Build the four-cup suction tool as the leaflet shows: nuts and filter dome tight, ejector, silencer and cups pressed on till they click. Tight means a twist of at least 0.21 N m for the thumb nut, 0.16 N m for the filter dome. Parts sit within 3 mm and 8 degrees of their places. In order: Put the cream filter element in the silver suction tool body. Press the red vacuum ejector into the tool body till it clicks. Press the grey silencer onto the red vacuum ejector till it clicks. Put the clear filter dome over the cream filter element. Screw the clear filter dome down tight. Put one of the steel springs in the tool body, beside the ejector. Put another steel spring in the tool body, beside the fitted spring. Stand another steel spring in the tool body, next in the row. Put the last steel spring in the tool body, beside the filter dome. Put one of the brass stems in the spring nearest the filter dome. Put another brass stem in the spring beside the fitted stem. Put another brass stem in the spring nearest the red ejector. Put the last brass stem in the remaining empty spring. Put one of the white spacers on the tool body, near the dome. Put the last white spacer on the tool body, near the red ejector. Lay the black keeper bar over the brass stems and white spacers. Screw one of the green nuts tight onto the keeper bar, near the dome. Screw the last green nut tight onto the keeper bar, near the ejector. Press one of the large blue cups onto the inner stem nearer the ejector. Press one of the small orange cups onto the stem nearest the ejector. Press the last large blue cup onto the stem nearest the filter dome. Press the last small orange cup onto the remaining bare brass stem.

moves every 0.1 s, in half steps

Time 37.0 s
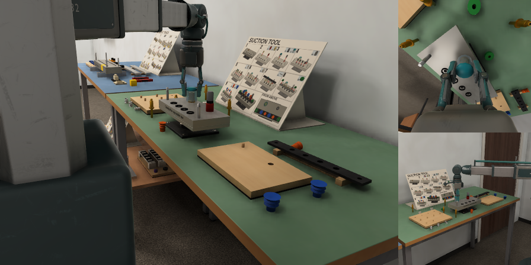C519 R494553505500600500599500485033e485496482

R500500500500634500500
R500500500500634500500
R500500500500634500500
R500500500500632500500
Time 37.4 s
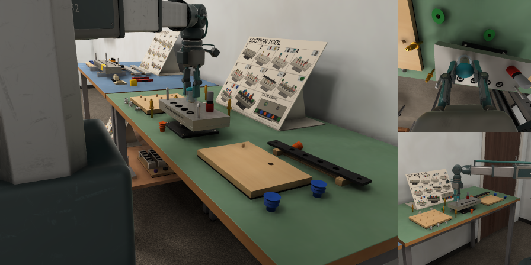C519 R494553505500600500557500418033e485496482

R500500500500632500500
R502500499500634500500
R502500499500634500500
R502500499500634500500
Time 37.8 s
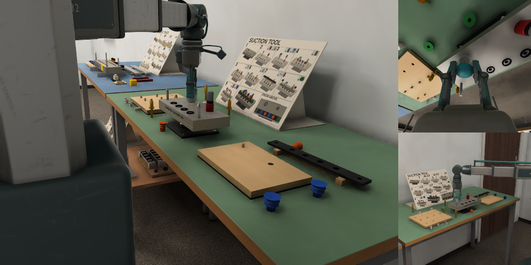C519 R494553505500600500480500402033e485496482

R502500499500634500500
R502500499500634500500
R502500499500632500500
R502500499500632500500
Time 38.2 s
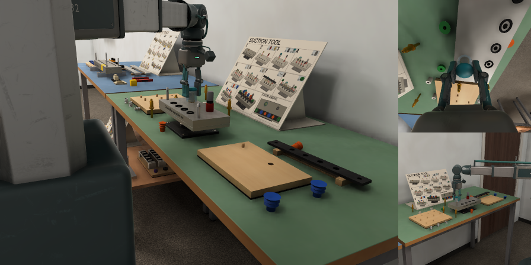C519 R494553505500600500416500446033e485497482

R502500499500634500500
R502500499500626500500
R502500499500588500500
R500500500500546500500
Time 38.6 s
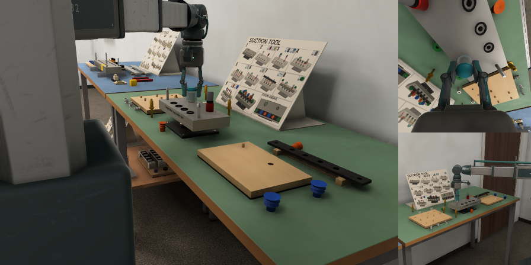C519 R494553505500600500400500510033e485497482

hold
hold
hold
R502500499500496500510
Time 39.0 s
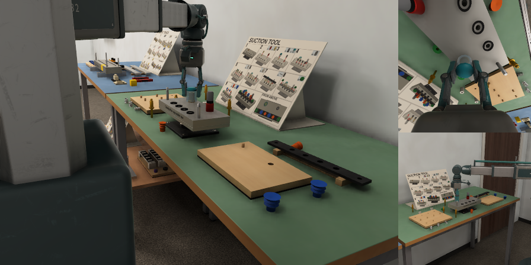C519 R494553505500600500401500513033e485497482

R502500499500486500509
R500500500500448500500
R500500500500408500500
R498500501500380500500
